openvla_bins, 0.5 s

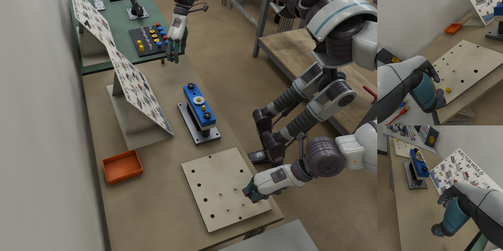R -47 -333 1262, -1 65 76, -43 68 -59, 67, tips 21 14 153, 33 102 155, 9 102 154. L 238 228 881, 0 65 76, 98 -16 14, 11, tips 24 -36 133, 26 -81 135, 9 -54 93. Base. Camera 885, 0 -65 -76

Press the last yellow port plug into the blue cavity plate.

128 128 128 128 128 128 144 128 128 128 128 128 128 128 128 128 128 132 138 128 128 128 23 128 128 128 128 128 128 128 128 128 128 128 128
